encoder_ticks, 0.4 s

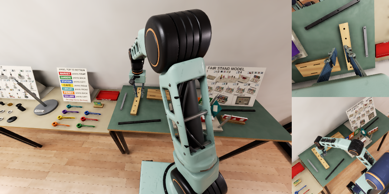R joints -32 28 -10 92 5 61 22, 496 219 134, -1 -1 -100, 1 100 -1, 30. Torso joints 280. Base. Camera 1 140 618, 70 4 -72, 6 -100 0
1678,2365,1937,3098,2105,2740,2296,30,280,0,0,2048

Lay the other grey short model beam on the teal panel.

1621,2532,1962,2911,2115,2754,2385,30,280,0,0,2048
